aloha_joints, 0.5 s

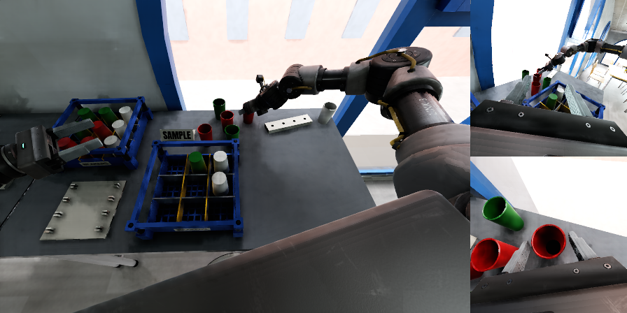R joints 88 40 -109 87 -32 -22 -65, 712 -268 925, 64 17 -75, 26 -97 0, 76. L joints 38 69 -40 121 -19 22 -107, 494 218 1141, 34 -94 -7, -94 -34 0, 68. Torso joints 764. Base. Head -17 54. Camera 121 -21 1449, 56 -17 -81, -29 -96 0
[0.668, 1.208, -0.701, 2.120, -0.328, 0.391, -1.866, 0.62, 1.530, 0.694, -1.911, 1.526, -0.555, -0.384, -1.131, 0.69, 0.764, 0.000, 0.000, 0.000, -0.299, 0.949]

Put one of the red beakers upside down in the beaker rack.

[0.668, 1.207, -0.701, 2.119, -0.329, 0.392, -1.866, 0.62, 1.506, 0.666, -1.912, 1.468, -0.527, -0.366, -1.156, 0.42, 0.764, 0.000, 0.000, 0.000, -0.299, 0.949]
